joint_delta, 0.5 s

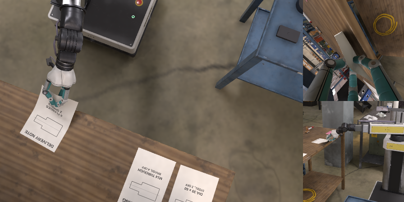R joints 72 45 45 -25 -42 -87, 204 -700 158, -4 -80 -60, 89 25 -39, 1, tips 0 -10 145, 7 3 145, -7 2 145. Torso joints 614. Camera 559 -707 1263, -4 12 -99, 93 36 1

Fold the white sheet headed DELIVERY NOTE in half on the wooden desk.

R500500500499501501505t500499501i502503501m498503501 T503
